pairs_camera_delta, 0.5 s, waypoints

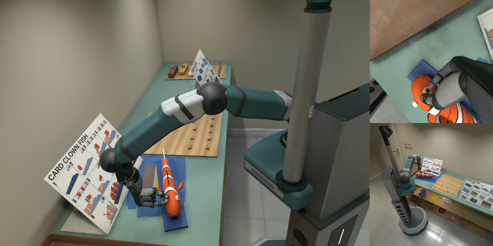R -72 265 923, 92 25 31, -37 80 46, 4, tips 16 33 124, 16 60 125, 6 45 63. Base. Camera 1637, -9 -85 -52

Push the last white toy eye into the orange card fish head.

position x=+0 y=+0 z=+0 rotation rx=+0.1 ry=+0.0 rz=+0.0 grip=+11 thumb thumb_x=+0 thumb_y=-8 thumb_z=+1 index index_x=+0 index_y=+8 index_z=+0 middle middle_x=+0 middle_y=-1 middle_z=+2
